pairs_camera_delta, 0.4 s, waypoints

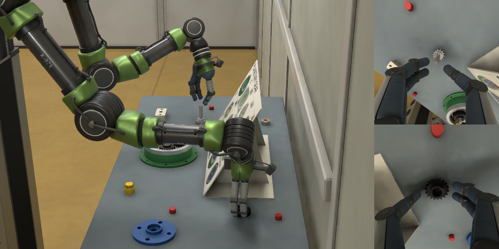R 142 208 1599, 2 92 39, -22 39 -89, 59, tips 0 -39 145, 12 37 146, -12 37 147. L 50 -91 2117, -5 87 49, 58 42 -70, 26, tips 0 22 146, 12 -21 147, -12 -21 147. Base. Camera 852, -2 -92 -39

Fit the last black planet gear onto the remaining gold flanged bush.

R: position x=+0 y=+10 z=+4 grip=+1 thumb thumb_x=+0 thumb_y=+0 thumb_z=+0 index index_x=+0 index_y=+0 index_z=+0 middle middle_x=+0 middle_y=+0 middle_z=+0 | L: position x=+0 y=+0 z=+0 grip=-1 thumb thumb_x=+0 thumb_y=+0 thumb_z=+0 index index_x=+0 index_y=+0 index_z=+0 middle middle_x=+0 middle_y=+0 middle_z=+0 | base forward=+0 left=+0 turn_left=+0.0
